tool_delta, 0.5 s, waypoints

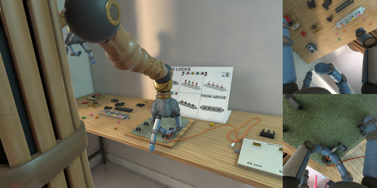R 84 403 726, 3 100 4, 82 0 -58, 1, tips 0 -10 162, 129 0 170, 0 10 162, -129 0 170. L -400 75 1119, 0 100 0, 93 0 -36, 195, tips 0 110 179, 144 0 159, 0 -110 179, 26 0 114. Base. Camera 419, -2 27 96, 100 8 0

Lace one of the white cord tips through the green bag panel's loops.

R504506500500500500499t500502498i500500500m499498499r500500500 L500500500500500500500t500500500i502500499r500500500 B500500500
